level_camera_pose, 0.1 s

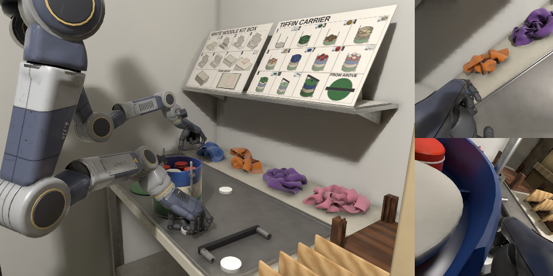R -46 440 746, 2 99 14, 99 0 -11, 28, tips 16 17 107, 16 76 108, 6 44 74, -10 40 66, -21 39 60. L -59 339 1198, 0 100 0, -83 0 -56, 32, tips 16 -15 108, 15 -80 109, 7 -44 74, -10 -40 66, -21 -39 59. Base. Camera 1240, 0 23 97, 100 0 0
R488610436502599514599500489028t500500500i500500500m500500500r500500500l500500500 L485585550500600500417500444032t500500500i500500500m500500500r500500500l500500500 B500500500

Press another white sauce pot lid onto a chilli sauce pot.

R488610436502599514599500489024t500502499i501496499l499500500 Li499500500m500500499l500500499
